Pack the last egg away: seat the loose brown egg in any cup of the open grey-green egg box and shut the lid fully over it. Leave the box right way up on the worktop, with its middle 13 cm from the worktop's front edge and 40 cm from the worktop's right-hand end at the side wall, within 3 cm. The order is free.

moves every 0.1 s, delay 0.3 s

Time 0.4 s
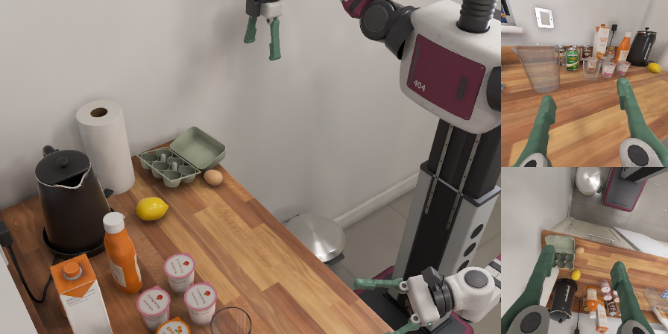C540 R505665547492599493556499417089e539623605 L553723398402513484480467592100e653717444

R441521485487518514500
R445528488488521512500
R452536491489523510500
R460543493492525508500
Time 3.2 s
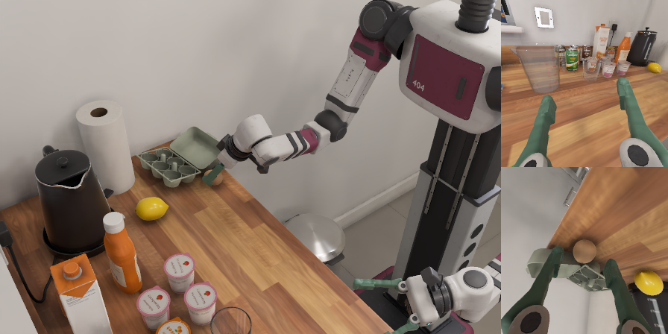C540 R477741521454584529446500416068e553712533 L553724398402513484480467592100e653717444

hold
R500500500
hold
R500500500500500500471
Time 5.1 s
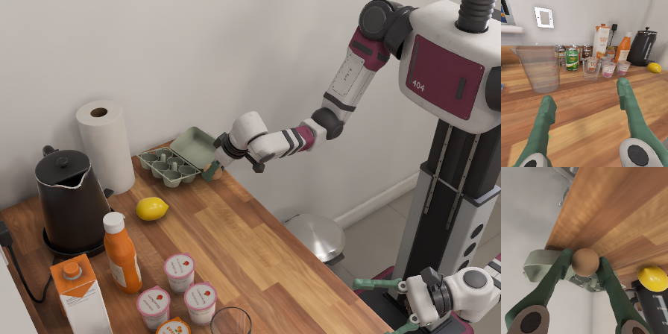C540 R475739521455586524441492419039e551711535 L553724398402513484480467592100e653717444

R486488499474520498500
R487488498474520497500
R488488497475519496500
R487489498475519495500
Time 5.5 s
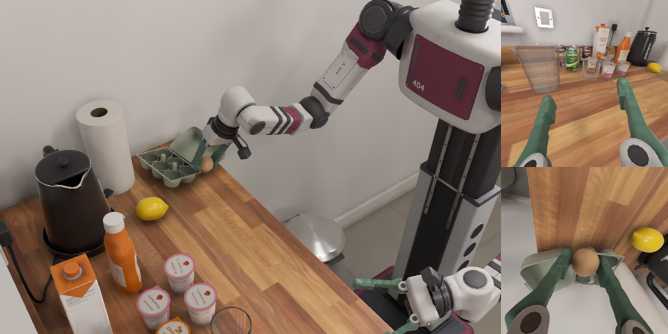C540 R469732520458591502422465448039e542708544 L553724398402513484480467592100e653717444

R486492498475520493500
R486494498476520492500
R486495498476520491500
R486497498477519490500
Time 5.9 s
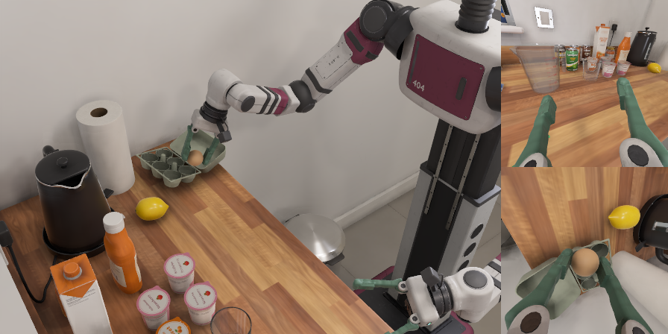C540 R463727519462590480410459489039e535703555 L553724398402513484480467592100e653717444

R486498498477519489500
R486499498479518489500
R488500499484514491500
R492500500488509494500
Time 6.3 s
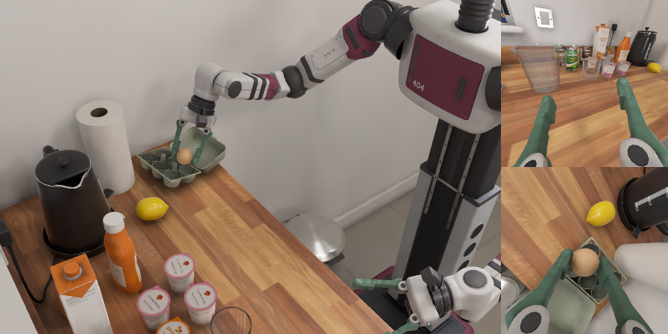C540 R457726518466585459407476529039e530698565 L553724398402513484480467592100e653717444

R495500499493505496500
R498500500496503498500
R499500500498502499500
R499500500499501500500
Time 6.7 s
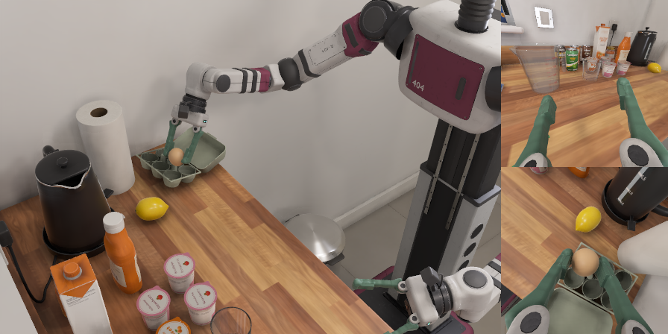C540 R453726518468579447413497549039e528694568 L553724398402513484480467592100e653717444

hold
hold
hold
R498510499
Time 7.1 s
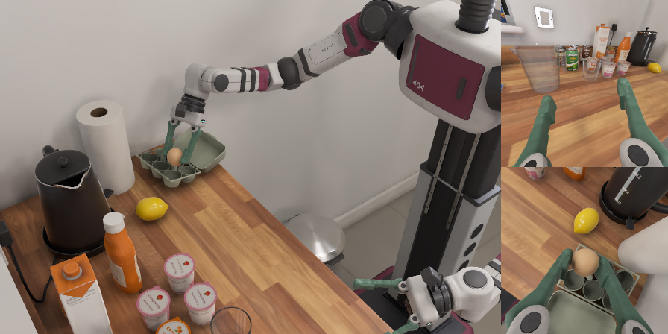C540 R452726517468577446414500551039e527693568 L553724398402513484480467592100e653717444

R494520497
R492522496
R493519495
R493514495
R494511495
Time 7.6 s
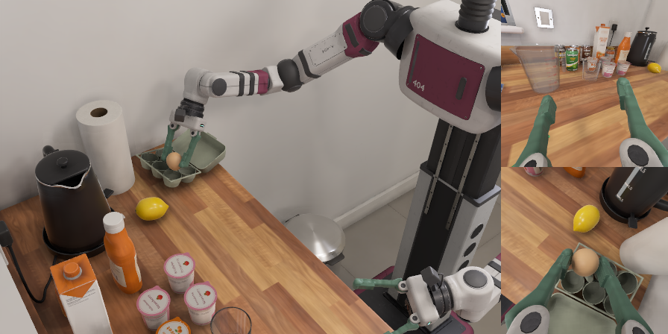C540 R451730517468577445414500551039e527694566 L553724398402513484480467592100e653717444

R495509495
R496508496
R497505498
hold
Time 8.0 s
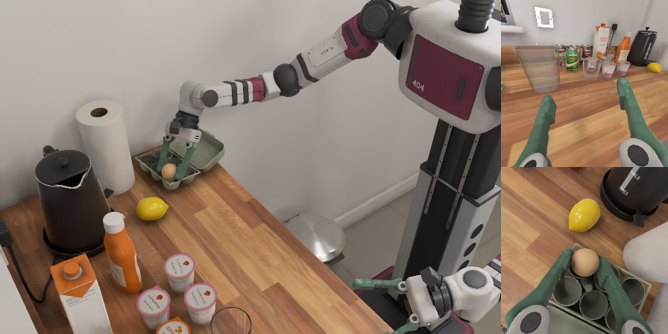C540 R447737515468577445414500551039e526693559 L553724398402513484480467592100e653717444

hold
hold
hold
R500500500500500500513
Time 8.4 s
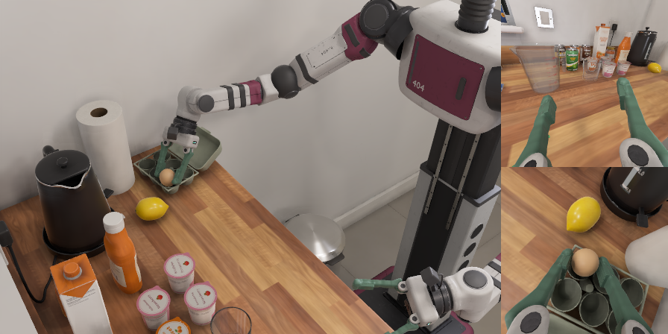C540 R446740513468577445414500551039e525692556 L553724398402513484480467592100e653717444

hold
hold
hold
hold
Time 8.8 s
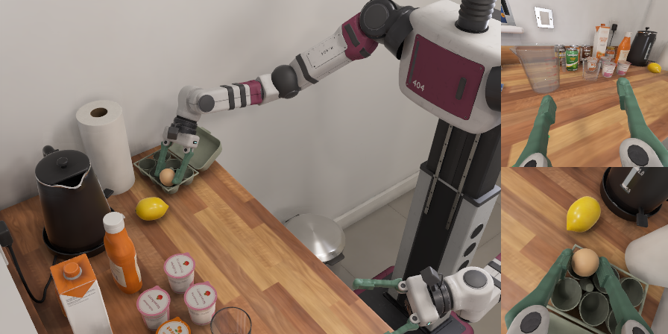C540 R446740513468577446414500551039e525692556 L553724398402513484480467592100e653717444

hold
hold
hold
R502486504499502504528
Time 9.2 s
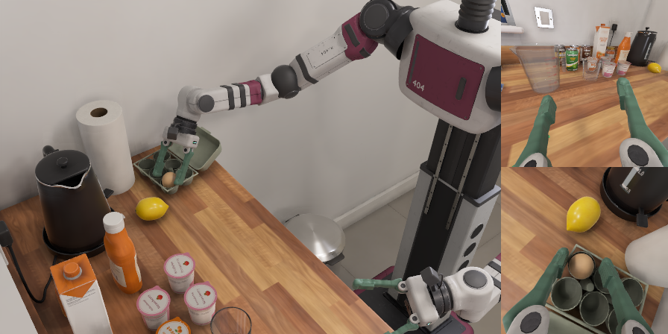C540 R446740513468577446414500551052e525692556 L553724398402513484480467592100e653717444

R505473508497504508500
R513471516497504510500
R521475523498502510500
R529480530499499510500
R534485535501496509500
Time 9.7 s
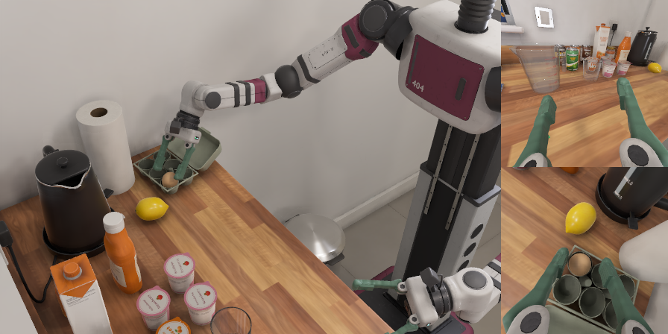C540 R447734515462574445416496553052e528695563 L553724398402513484480467592100e653717444

R537487537502494506500
R538487537502492503500
R539490536502490499500
R540494536503489495500
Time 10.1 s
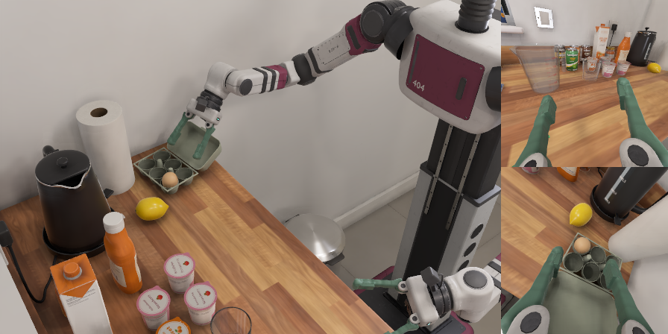C540 R459725528451568445417483553073e540698586 L553724398402513484481467592100e653717444

R538497534504489491500
R536501530504491488500
R531507526503493488500
R524514521502494489500
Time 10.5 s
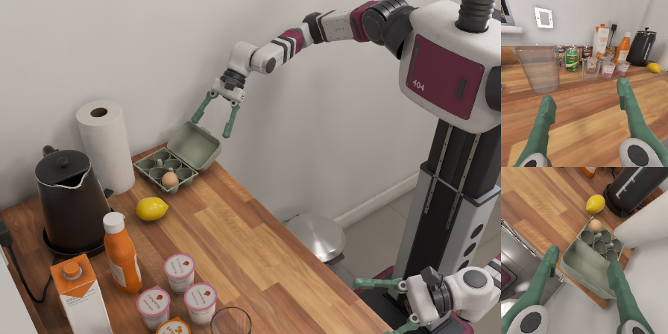C540 R476720544458570442411481541080e549676612 L553723398402513484481467593100e653717444

R512525512501495493500
R502535503500497496500
R496541497501499497500
R492541493502501498500
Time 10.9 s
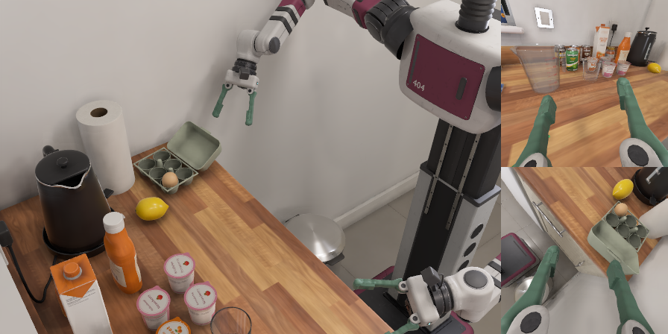C540 R489724556477578442405494531080e548650617 L553724398402513484480467592100e653717444

R489533489502501498500
R488523487503501498500
R489508489
R490494491501501499500
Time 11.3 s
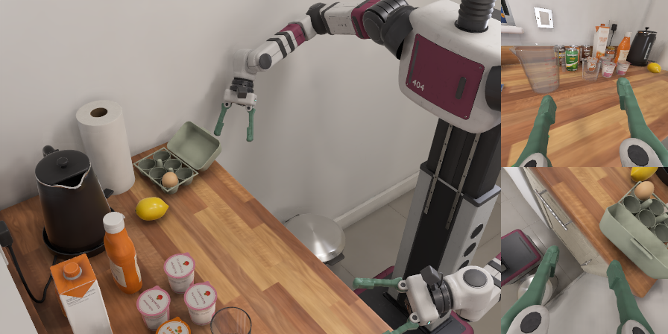C540 R488740555482579442404498528080e552679612 L553723398402513484480468593100e653717444

R493486495
R494480496
R493476493
R490473489
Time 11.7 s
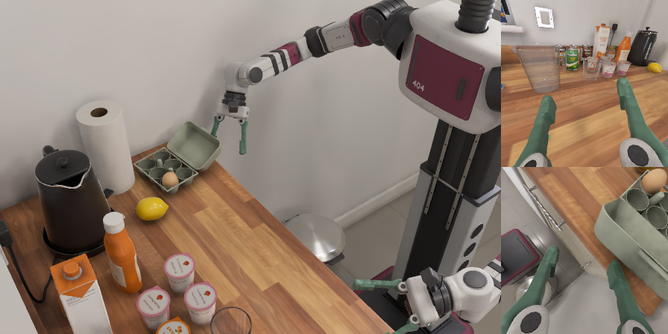C540 R483745550483581444404500529080e549688604 L553724398402513484480467592100e653717444

R485472486
R481473482
R477478479
R475484477
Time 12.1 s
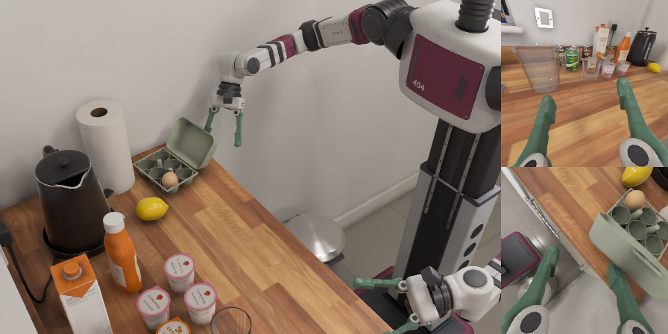C540 R480735547483581444404500529080e545683605 L553723398402513484480467592100e653717444

R473492475
R472499474
R473507474
R473511477501501501500
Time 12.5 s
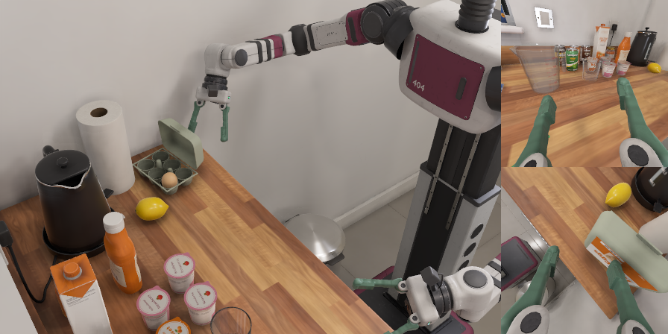C540 R470725538483581444404501529080e536684596 L553724398402513484480467592100e653717444

R470503486501506501500
R466493495502510501500
R469490500502511500500
R475491501502509500500
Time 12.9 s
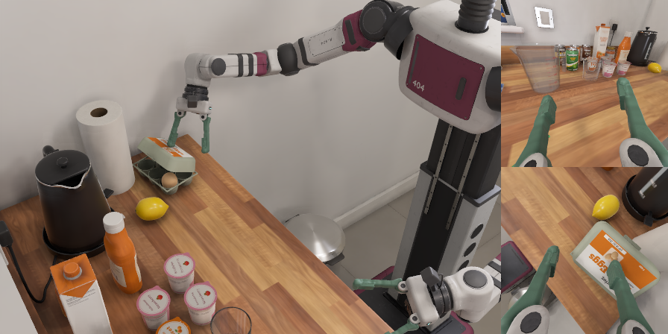C540 R458727527484581444404501529080e526688576 L553724398402513484480467592100e653717444

R483494502502506500500
R490496501
R495498501501502501500
R497499501
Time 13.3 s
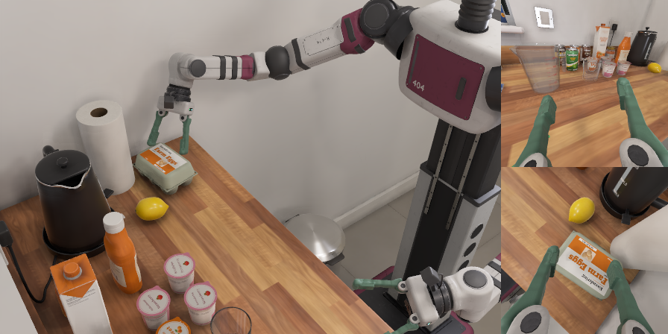C540 R445724525477582448409501542080e519682564 L553724398402513484480467592100e653717444

R499499501500501500500
hold
hold
hold
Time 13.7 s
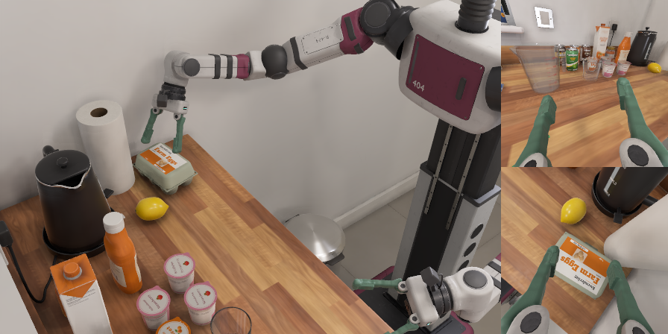C540 R442722525475583450411500545080e517680561 L553724398402513484480467592100e653717444

R499508500500500500472
R499516500
R499518500
R499516500
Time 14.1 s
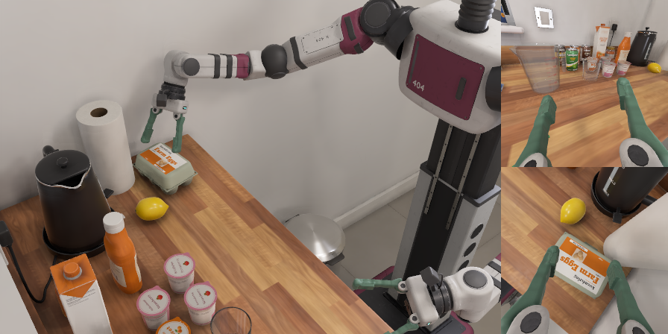C540 R442723526475583450411500545080e517680562 L553724398402513484480467592100e653717444

R501513499
R505509496
R513504490500499501500
R523503483
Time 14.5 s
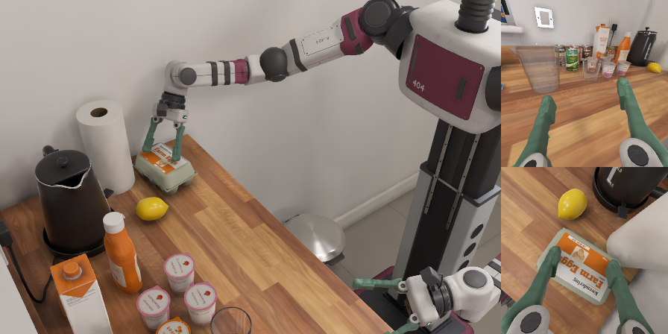C540 R441730525475583450411501545072e517680558 L553724398402513484480467592100e653717444

R529503474500499499500
R531503467500498499500
R532503462
R532503460500498499500
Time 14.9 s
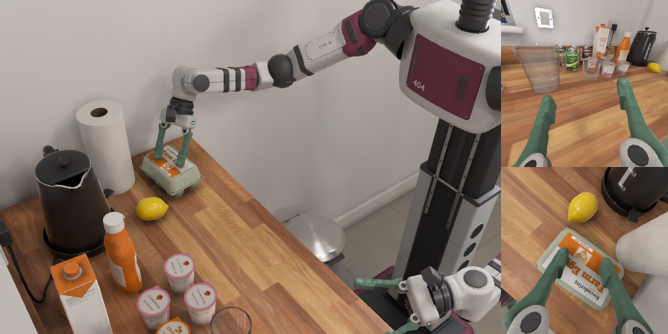C540 R448731520475583450410500544052e522687561 L553723398402513484480467592100e653717444

R531503460500498499500
R530503460500498499500
R530503460500498499500
R531503460
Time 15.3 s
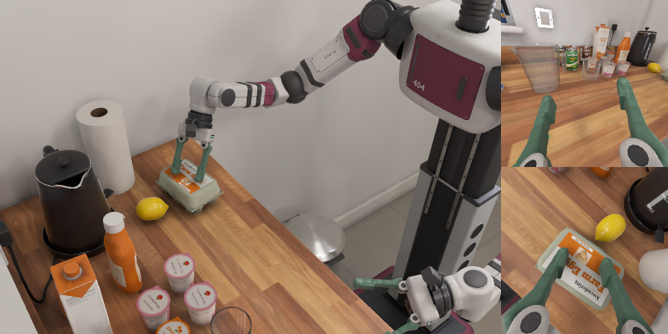C540 R462731504476583449409500542052e529698558 L553724398402513484480467592100e653717444

R531503461500498499500
R529503463
R524503469
R518503477500499499500
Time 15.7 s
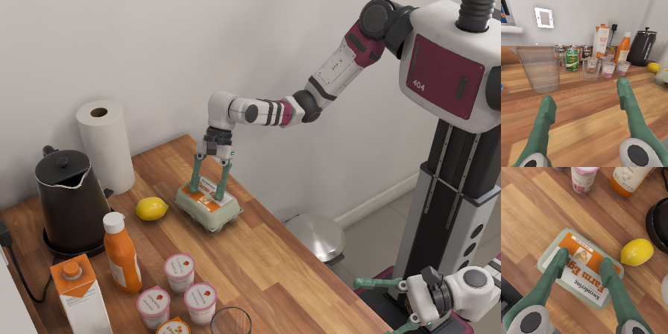C540 R475731487477583449408500540052e537705545 L553723398402513484480467592100e653717444

R509503488
R503503496
hold
hold
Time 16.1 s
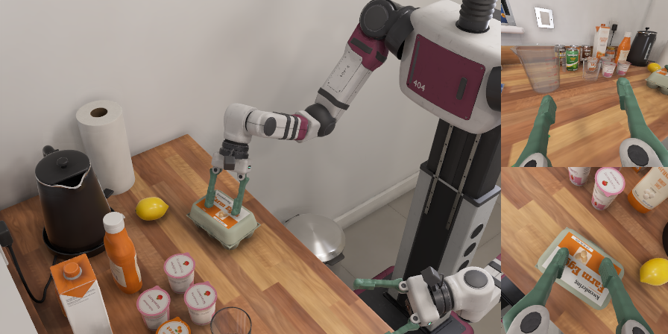C540 R484731476478583448408500538052e545707534 L553724398402513484480467592100e653717444

R501488499500498500540
R501472499500496499540
R500461499500491499540
R501460500500486500540
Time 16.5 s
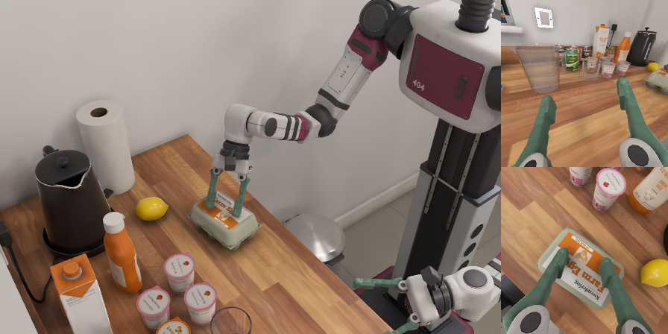C540 R484731476479583448407500538052e545708533 L553724398402513484480467592100e653717444

R501464501500484500540
R501471501500486500538
R500483500500492500500
hold
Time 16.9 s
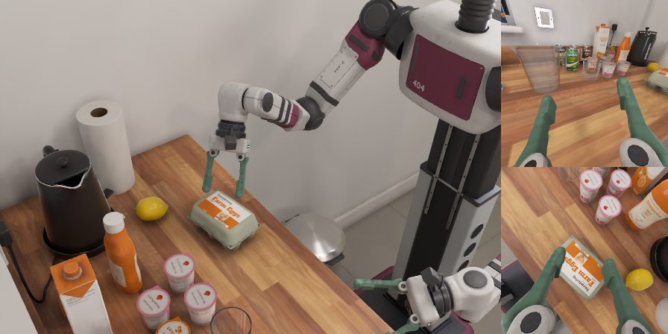C540 R485715475487583445403500523066e537702534 L553724398402513484480467592100e653717444

hold
hold
hold
hold
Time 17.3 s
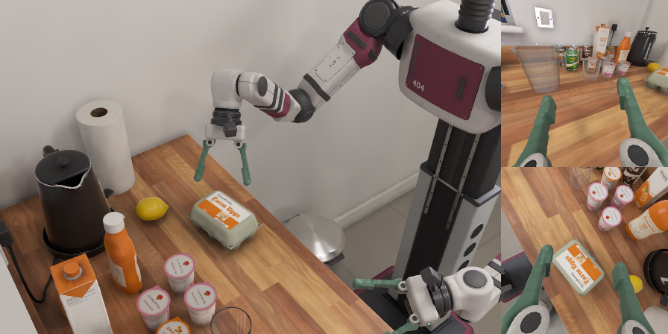C540 R485709475493583445401500513100e531697535 L553724398402513484480467592100e653717444

hold
hold
hold
hold
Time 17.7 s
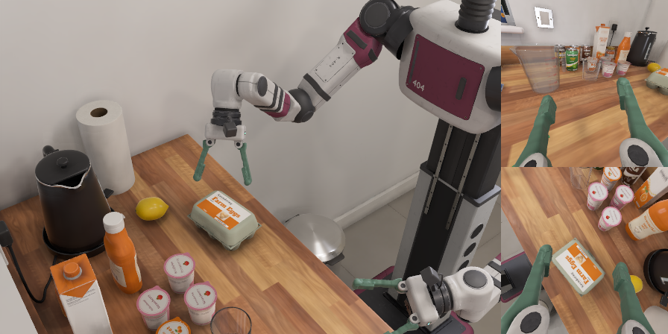C540 R485709475493583445401500513100e531697535 L553724398402513484480467592100e653717444

hold
hold
hold
hold
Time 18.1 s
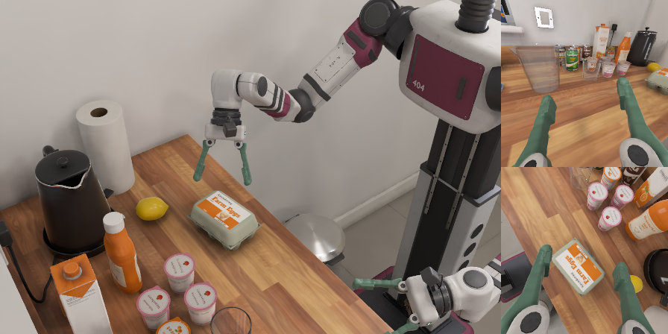C540 R485709475493583445401500513100e531697535 L553724398402513484480467592100e653717444

done
